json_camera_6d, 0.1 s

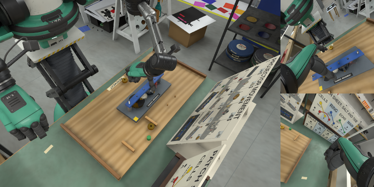R -248 90 511, -1 61 79, 71 56 -42, 0, tips 21 44 80, 17 48 124, 6 44 75, -10 40 66, -22 38 59. L 5 -49 819, 2 57 82, 77 51 -37, 96, tips 15 12 123, 23 -105 124, 6 -106 125, -10 -40 66, -21 -39 60. Base. Camera 724, 1 -61 -79
{"right": {"position": [-0.248, 0.090, 0.511], "rotation": [0.701, -0.561, 0.440, 0.713, 0.558, -0.424], "gripper": 0.000, "thumb": [0.021, 0.044, 0.080], "index": [0.017, 0.048, 0.124], "middle": [0.006, 0.044, 0.075], "ring": [-0.010, 0.040, 0.066], "little": [-0.022, 0.038, 0.059]}, "left": {"position": [0.005, -0.049, 0.819], "rotation": [0.634, -0.641, 0.432, 0.773, 0.512, -0.374], "gripper": 0.096, "thumb": [0.015, 0.012, 0.123], "index": [0.023, -0.105, 0.124], "middle": [0.006, -0.106, 0.125], "ring": [-0.010, -0.040, 0.066], "little": [-0.021, -0.039, 0.060]}, "base": [0.000, 0.000, 0.000]}

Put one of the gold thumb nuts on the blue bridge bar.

{"right": {"position": [-0.248, 0.090, 0.511], "rotation": [0.701, -0.561, 0.440, 0.713, 0.558, -0.424], "gripper": 0.000, "thumb": [0.021, 0.044, 0.080], "index": [0.017, 0.047, 0.125], "middle": [0.006, 0.044, 0.075], "ring": [-0.010, 0.040, 0.066], "little": [-0.022, 0.038, 0.060]}, "left": {"position": [0.003, -0.054, 0.817], "rotation": [0.554, -0.689, 0.468, 0.833, 0.449, -0.324], "gripper": 0.090, "thumb": [0.015, 0.004, 0.124], "index": [0.023, -0.096, 0.125], "middle": [0.006, -0.095, 0.125], "ring": [-0.010, -0.040, 0.066], "little": [-0.021, -0.039, 0.059]}, "base": [0.000, 0.000, 0.000]}
